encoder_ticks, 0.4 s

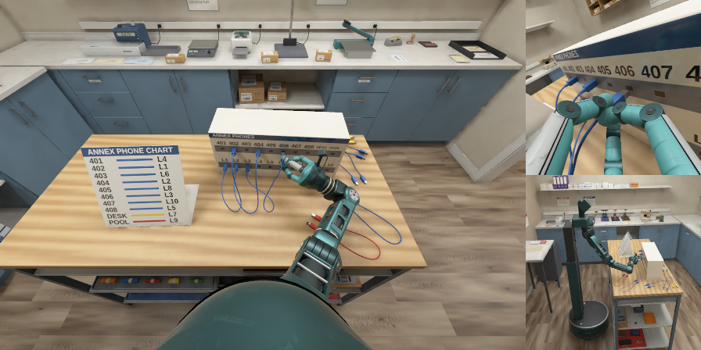R joints 34 36 49 116 -104 46, 626 -84 160, 74 67 -7, 39 -51 -77, 9, tips 0 -9 153, -10 -6 134, -16 9 154. Torso joints 699. Base. Head 0 50. Camera 107 0 690, 64 0 -77, 0 -100 0
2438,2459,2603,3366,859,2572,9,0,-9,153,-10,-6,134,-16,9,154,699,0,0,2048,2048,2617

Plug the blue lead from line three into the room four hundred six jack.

2437,2531,2466,3348,796,2527,0,0,-2,150,-10,-5,134,-4,2,148,699,0,0,2048,2049,2617
